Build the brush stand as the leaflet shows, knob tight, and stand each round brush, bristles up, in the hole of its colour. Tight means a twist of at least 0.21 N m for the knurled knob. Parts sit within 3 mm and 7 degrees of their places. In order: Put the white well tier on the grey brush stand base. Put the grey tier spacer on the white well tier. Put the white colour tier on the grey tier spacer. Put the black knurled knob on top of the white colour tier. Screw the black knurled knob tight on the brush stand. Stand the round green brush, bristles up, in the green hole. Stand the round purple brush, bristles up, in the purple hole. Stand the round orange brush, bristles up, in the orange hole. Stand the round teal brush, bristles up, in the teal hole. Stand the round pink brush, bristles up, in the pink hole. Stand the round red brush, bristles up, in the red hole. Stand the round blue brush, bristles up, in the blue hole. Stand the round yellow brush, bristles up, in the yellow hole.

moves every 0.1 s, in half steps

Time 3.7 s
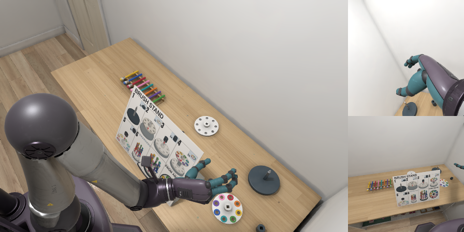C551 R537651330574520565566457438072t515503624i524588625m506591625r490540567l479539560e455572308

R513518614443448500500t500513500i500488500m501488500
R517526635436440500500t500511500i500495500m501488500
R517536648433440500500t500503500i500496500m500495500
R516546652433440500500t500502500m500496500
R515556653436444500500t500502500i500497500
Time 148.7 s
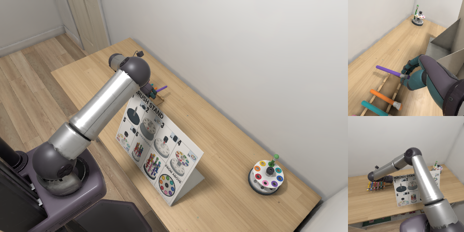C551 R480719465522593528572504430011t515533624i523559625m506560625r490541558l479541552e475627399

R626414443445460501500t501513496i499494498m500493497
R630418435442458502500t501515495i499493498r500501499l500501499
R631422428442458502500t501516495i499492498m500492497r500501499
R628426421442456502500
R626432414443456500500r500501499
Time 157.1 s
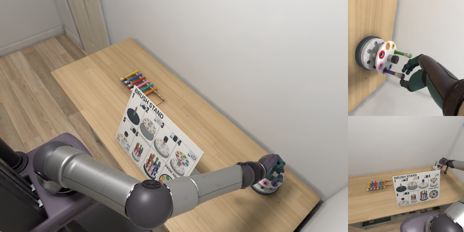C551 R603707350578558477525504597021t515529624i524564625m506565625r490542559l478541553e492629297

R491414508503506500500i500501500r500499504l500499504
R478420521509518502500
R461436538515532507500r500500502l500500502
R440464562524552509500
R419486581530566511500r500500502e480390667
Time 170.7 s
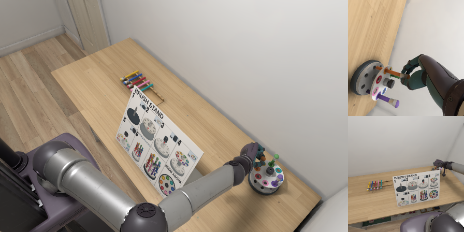C551 R590709366582558503495502600011t515534624i523559625m506560625r490543556l478542551e489638288

R496514499
R497514500
R498510499
R497508500
R497504500
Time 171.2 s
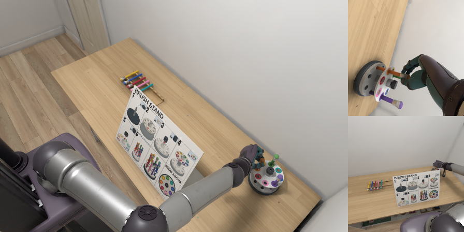C551 R590712366582558503495502600011t515534624i523559625m506560625r490543556l478542551e489640288

hold
hold
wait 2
R496500502
R495500503
hold
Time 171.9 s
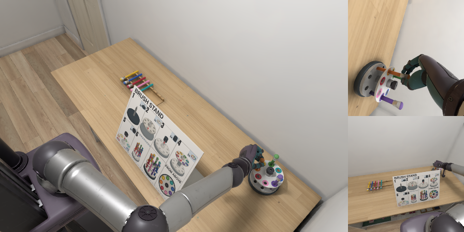C551 R590712366582558503495502600011t514534624i523559625m506560625r490543556l478542551e489641288

hold
hold
R497498500
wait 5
Rt501510497i499495499m500494498
R497496500t500502500i500499500m500499500
Rt500498500i500502500m500502500
R497494500t500497500i500504500m500504500
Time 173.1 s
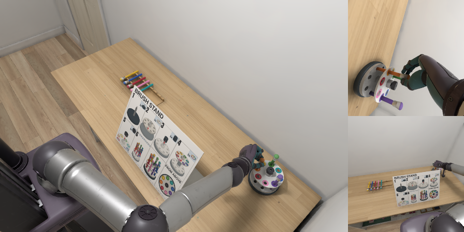C551 R590712367582558503495502600014t514532625i523560625m506562625r490543556l478542551e489640288

R497488500t500497500
R497476500t500498500i500502500
R497458500t501498500i500501500r500499502l501498502
R497440500i500501500r500498506l501497504
R495422503i500501500r500498506l500499504
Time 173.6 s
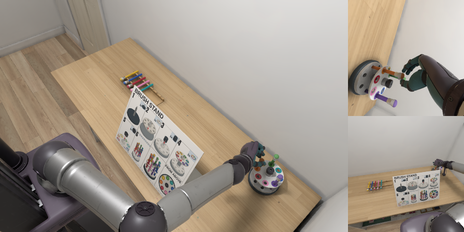C551 R590706367582558503495502600020t514529625i523564625m506564625r490541560l479540554e488636288

R494414511500504500500i500501500r500499502l500499503
R488424531499512502500r500500502
R479444558499524502500r500500502l500500502
R462472591501538506500l500500502
R447496616505552509500r500500502e511378677
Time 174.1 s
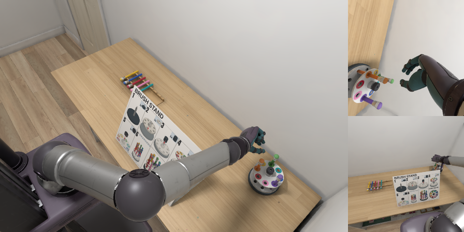C551 R587695376580560492508502600021t515529625i523564625m506564625r490540564l478540557e488618299

R431508632513564513500r500500502l500500502e506390706
R417512636520574514500r500500502e498416712
R404512634529580516500l501500501e490442693
R392510629535582518500e489468669
R383510624539582519500e492490640
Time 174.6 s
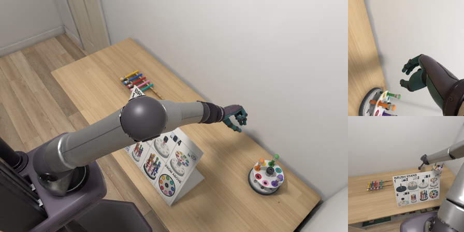C551 R571698401563571469553489584021t515529625i523564625m506564625r490540566l479540559e488603335

R378510622543582520500e496508623
R374508620546582519500e500522611
R370508616547582518500e499530605
R368508612549580516500
R365510606549580516500
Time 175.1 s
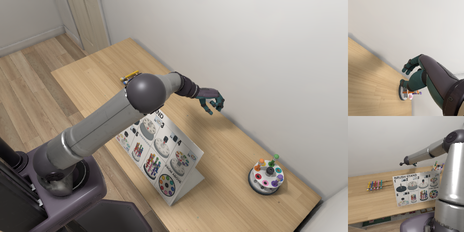C551 R547700424537587467589477539021t515529625i523564625m506564625r490540566l479540559e488606356

R364510604550578515500
R362512599550578515500
R361514598548576514500
R359518594548572514500
R357520590547570512500e481548587
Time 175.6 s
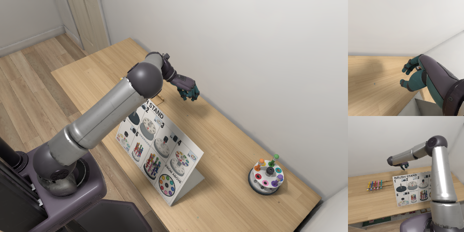C551 R520703444516598485597482484021t515529625i523564625m506564625r490540566l479540559e485612375

R357524587546566509500e477550582
R356528582545564508500
R355532580546560507500
R354538578545556505500
R354542575544552503500
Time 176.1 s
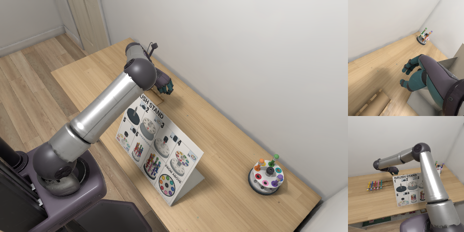C551 R492709462511599511582497443021t515529625i523564625m506564625r490540566l479540559e480621390

R352550571544546500500
R353556566542542496500
R356564563542534490500
R362570558540528489500
R379572551536520488500
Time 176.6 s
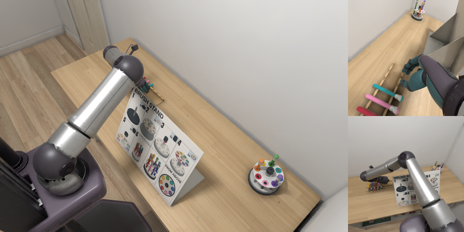C551 R466721476521592533566512426021t515529625i523564625m506564625r490540566l479540559e468631405

R399568542530516488500
R429556530520510491500
R456542519513506493500
R477524509
hold
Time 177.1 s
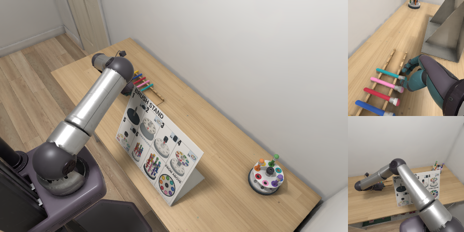C551 R454730482528586542562517424021t515529625i523564625m506564625r490540566l479540559e459639414

hold
hold
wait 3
R502498494
hold
hold
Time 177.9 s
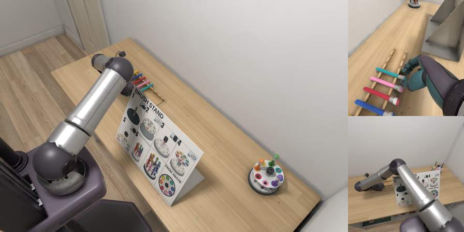C551 R454730482528586542562517424021t515529625i523564625m506564625r490540566l479540559e458639414

hold
hold
R501504498
R504514501
R507528503
R509538505
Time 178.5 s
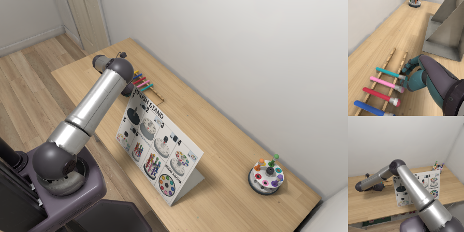C551 R455733483528586542562517424021t515529625i523564625m506564625r490540566l479540559e458640414

R509538505
R506530502
R504518501
hold
hold
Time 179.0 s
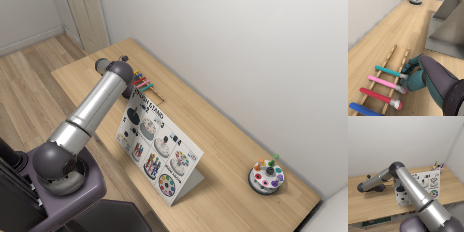C551 R456738483528586542562517424021t515529625i523564625m506564625r490540566l479540559e458644416

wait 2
Rt500506500i500496500m500495500
hold
Rt500506500i500496500m500495500
Rt500500499i500496500m500500499
Rt500500499i500495500m500500499
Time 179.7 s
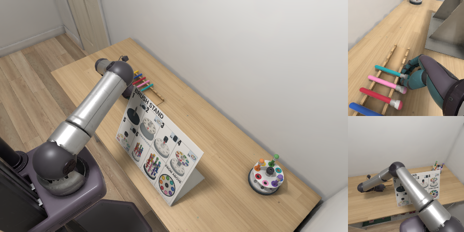C551 R456738483528586542562517424014t515532625i523560625m506561626r490540566l479540559e458644416

Rt501507498i500499499m500497499
Rt502515496i499497498m500494498r500500498l500500499
Rt502520494i499495497m500491497r500500497l500500497
R500494497t502519494i499492497m499490496
R500490497r500500497l501500498
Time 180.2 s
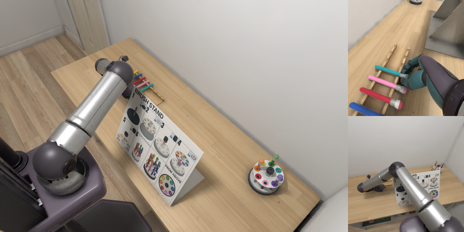C551 R456738484528586542562517424011t515534624i524560625m506560625r490540563l479540557e458644416

R501478496r500500497l501501498
R504462495499500502500l500501498
R516444487492496501500t501517494r500500497l500500498
R535430477484488500500l500500498
R560426461470480499500r500501497l500501498
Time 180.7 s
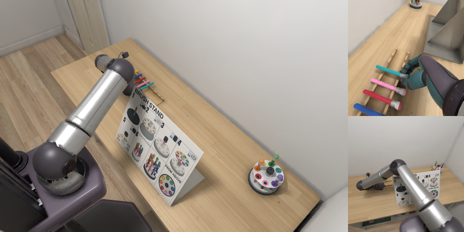C551 R458731482527588540564515424011t515534624i524560625m506560625r491540559l479540553e460639414

R588428445457470499500e551448456
R611434430444462499500
R627440420437458498500r499501499l500501499
R635442414433458497500
R636446412430460497500
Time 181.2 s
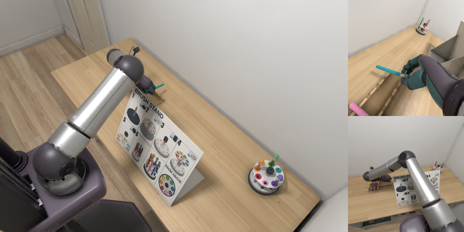C551 R478719469521597514580491441011t515534624i524560625m506560625r490542557l478542552e470629404

R637446411429462499500r500501499
R637446411429464499500
R636446409428466500500
R635448406429468502500
R635448406429472502500
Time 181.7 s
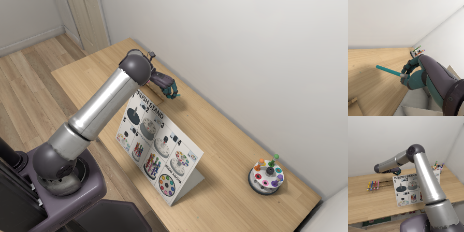C551 R504709450522594473591470471011t515534624i524560625m506560625r490543556l478542551e476622395

R634448405432474501500
R634448405433476503500
R632450404435476504500
R634450402437478505500e526486459
R632452401438480506500e527488457
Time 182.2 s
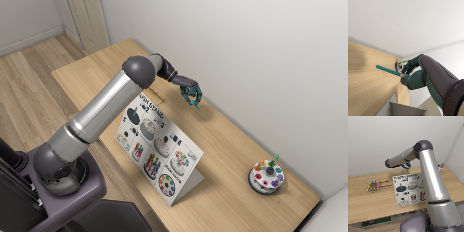C551 R530699431527575439594467501011t515534624i524560625m506560625r490543556l478542551e480617387

R632452398441480506500e527490457
R632452398444482506500
R630454397448482507500t500517495m500490495
R631454395451482509500
R633456394456482510500
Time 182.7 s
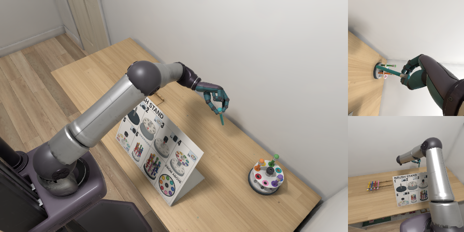C551 R555689411532550420594477523011t515534625i524559625m506560625r490543556l478542551e484615378

R632458391461482513500
R631460390467482515500
R631460390475480515500
R631462390482478516500
R631464387492474519500e524484406
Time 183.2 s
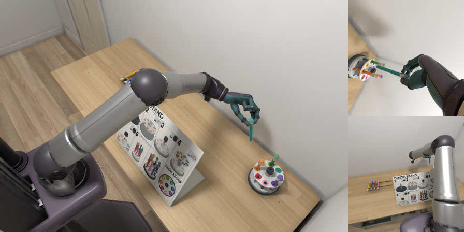C551 R581681390538535414592493538011t515534625i524559625m506560625r490543556l478542551e489612366

R629468386504470521500
R629474386514466524500
R618488393524464525500
R603504406528466523500
R578528427527472517500
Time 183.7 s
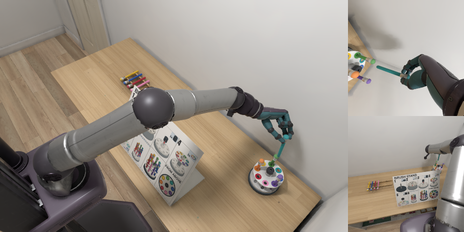C551 R605678370548547426583503556011t515534625i524559625m506560625r490543556l478542551e493610346

R553554450521480512500
R530574473515488507500
R513580487
R502574494
R498558499503498500500
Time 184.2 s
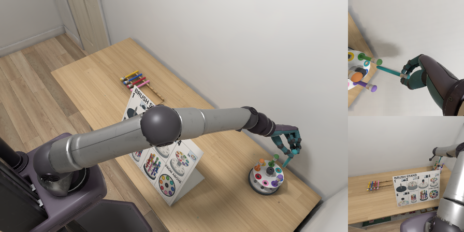C551 R612691363551557435578502563011t515534625i524559625m506560625r490543556l478542551e497617340

R497538500
hold
hold
hold
hold
hold
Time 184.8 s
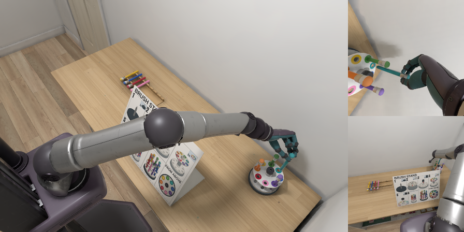C551 R612696364552557436577502564011t515534625i524559625m506560625r490543556l478542551e498619340

hold
R497498500
R496498502
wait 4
R497498500499500502500
R499498502499500504500
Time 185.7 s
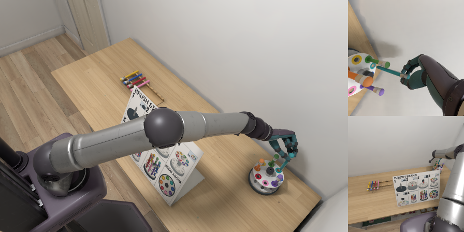C551 R612696364551557436577502564011t515534625i524559625m506560625r490543556l478542551e498619340

R499500502499500507500
R500502503501500508500
R500506500499500507500
R498510499
R498514499
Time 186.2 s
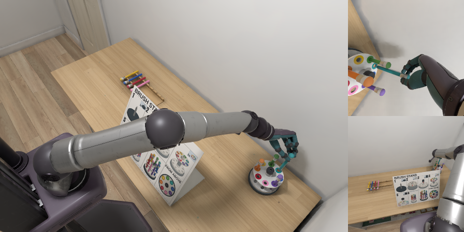C551 R612697364549559436577506564011t515534625i524559625m506560625r490543556l478542551e499620340

R497514500
R497514500
R497514500
R497514500
R497514500
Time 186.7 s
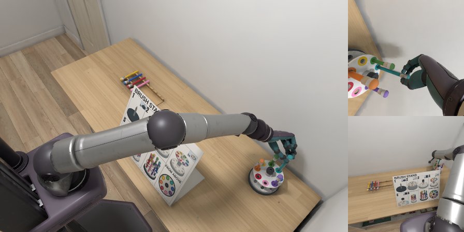C551 R612701364549559436577506564011t515534625i524559625m506560625r490543556l478542551e499622341

R496514499
R496514499
R496516499e507514495
R497516500
R498514499
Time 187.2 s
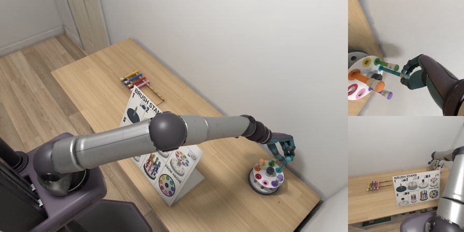C551 R612704364549559436577506564011t515534625i524559625m506560625r490543556l478542551e500624341

R497514500
R497514500
R496514499
R497514500
R496514499
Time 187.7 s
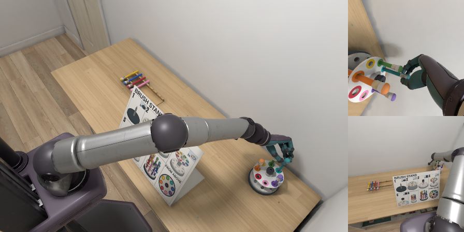C551 R612707364549559436577506564011t515534625i524559625m506560625r490543556l478542551e501625341

R497514500
R497514500
R497514500
R497514500
R497514500
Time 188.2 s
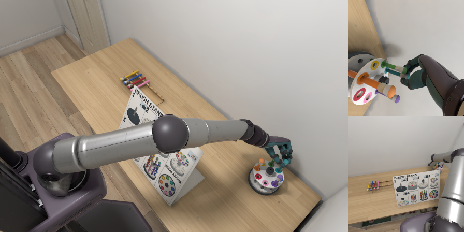C551 R612710364549559436577506564011t515534625i524559625m506560625r490543556l478542551e502627341

R496514499
R497514497
R497510497
R498508499
hold
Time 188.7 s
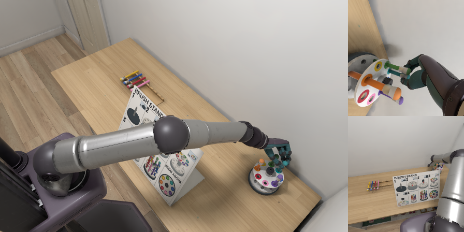C551 R612712364549559436577506564010t514534625i524559625m506560625r490543556l478542551e502629342

hold
R497500500
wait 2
Rt501509497i499497499m500495498
Rt501500500i500499500m500499500
R497498497t500498500i500502500m500502500
R497496497t500497500i500504500m500504500
R498488499t500497500i500505500m500505500
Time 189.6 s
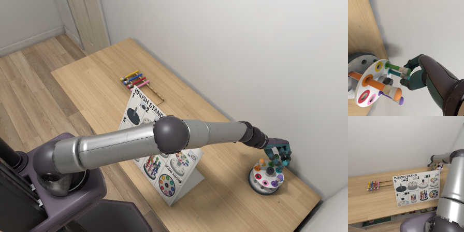C551 R612713364549559436577506564016t514531625i524561625m506562625r490543556l478542551e502629342

R497478500t500496500m500503500r500500501
R496460502i500501500m500501500r500499504l500499501
R492446504502502501500t501499499l501497504
R480438515506506502500r500498506l501498506
R463440529511510506500r500499505
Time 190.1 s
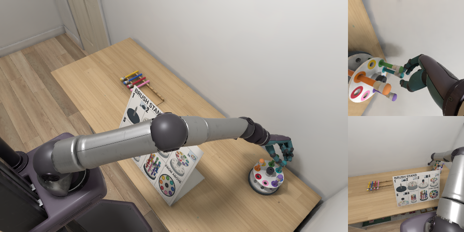C551 R611706365548560436577506563022t515528624i524564625m506565625r490541561l479540555e501624341

R438456550518516510500t500501500r500499505l500500504
R415472570524522515500r500500502l500500502
R395492585529530516500r500500502
R381504596532534518500i500501500l500499501
R374512598530538517500e483478533
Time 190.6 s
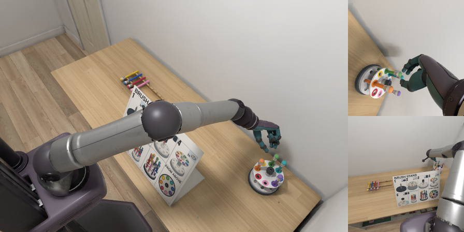C551 R596701378533573440586503552021t515529624i524564625m506565625r490540566l479539559e496615344

R370514600530538517500
R368516599529540516500
R368516599528540513500
R366516598527542511500
R366518598525542510500
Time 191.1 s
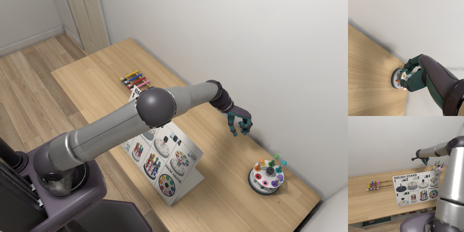C551 R570705398512586450596503529021t515529624i524565625m506565625r490540566l478539560e493612352

R365518596525542507500
R366518595523542506500
R365518594523542503500
R365520594523542503500
R363520592523542500500
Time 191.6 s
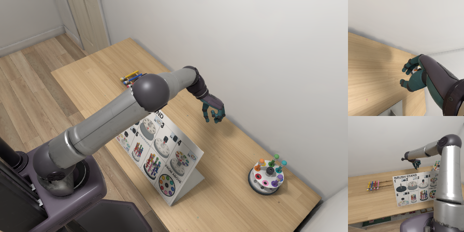C551 R545709417497593464600504502021t515529624i524565625m506565625r490540566l478539560e490611363

R363522592523542500500
R363520592523542498500
R363522592523542498500
R362522591524542496500
R362522591523542493500
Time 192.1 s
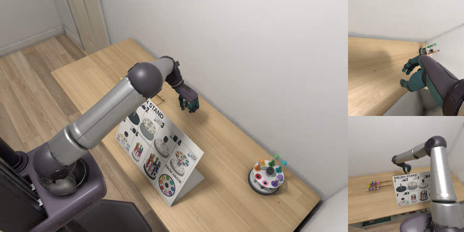C551 R518714436491598481597504475021t515529624i524565625m506565625r490540566l478539560e485613377

R362522591525542492500
R360522590526542490500
R360522590529542487500
R360524590530540486500
R360524590531540484500
